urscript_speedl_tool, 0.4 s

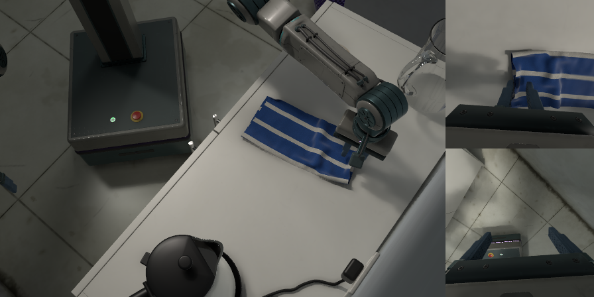R -701 1140 430, 0 100 0, -99 0 -11, 110. L 192 1009 438, -10 100 -1, -85 -8 51, 24. Camera 1839, -8 91 42, 100 9 0

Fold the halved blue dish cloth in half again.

speedl(in_tool([0.000, 0.000, 0.000, 0.00, 0.00, 0.00]), a=5) # right
rq_move(0) # right
speedl(in_tool([-0.003, 0.028, -0.059, 0.13, 0.21, -0.69]), a=5) # left
rq_move(199) # left
